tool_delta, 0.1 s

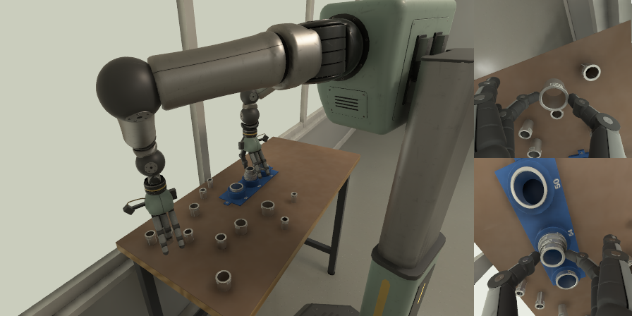R 31 562 1043, -2 100 -4, 63 -2 -77, 38, tips 0 -29 145, 23 85 143, 0 27 146, -23 85 143. L -248 557 651, 0 100 -2, -50 2 87, 42, tips 0 32 145, 23 -87 140, 0 -28 146, -23 -91 139. Base. Camera 645, -2 44 90, 100 5 0

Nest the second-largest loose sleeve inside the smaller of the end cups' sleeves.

R500500496500500500507t500495500i500504497m500504500r500504497 L466515481501500499486t500490498i500507504m500514496r500505503 B500500500
